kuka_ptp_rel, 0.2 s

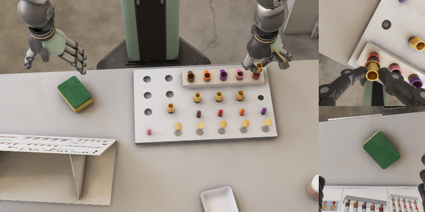R joints -34 142 36 124 -57 27 73, 450 -250 1077, 0 0 -100, 0 100 0, 126, tips 0 -75 145, 23 74 147, 0 74 147, -23 74 147. L joints 125 56 -128 125 -76 10 -91, 427 312 999, -2 5 -100, 44 -90 -5, 12, tips 0 17 144, 23 -85 142, 0 -13 147, -23 -88 141. Torso joints 764. Base. Camera 1197 31 2255, -46 0 -89, 3 100 -2

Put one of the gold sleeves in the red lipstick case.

L: PTP_REL {A1 -0.11, A2 -0.03, A3 0.09, A4 0.41, A5 0.07, A6 -0.15, A7 0.46}
L: GRIP(0.0)
